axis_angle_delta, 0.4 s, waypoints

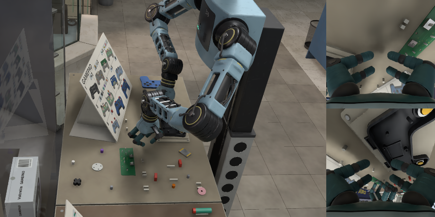R 234 -5 51, 19 37 -91, -89 45 0, 37, tips 19 -27 111, 19 26 111, -19 26 111, -19 -26 111. L 308 139 29, 4 -8 -100, 91 41 0, 23, tips 19 20 110, 19 -20 110, -19 -20 110, -19 20 110. Base. Camera 520 1326 1069, -18 -79 -58, -98 13 12

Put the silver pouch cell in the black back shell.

right position: -5.0 13.7 -0.9; rotation: 0.22 -0.16 -0.96 16.9; gripper: 3.8; thumb: 0.0 0.0 0.0; index: 0.0 0.1 0.0; middle: 0.0 0.1 0.0; ring: 0.0 0.0 0.0
left position: 4.8 6.7 -0.2; rotation: 0.21 0.05 -0.98 22.1; gripper: 2.3; thumb: 0.0 0.0 0.0; index: 0.0 0.0 0.0; middle: 0.0 0.0 0.0; ring: 0.0 0.0 0.0
base: 0.0 0.0 0.0
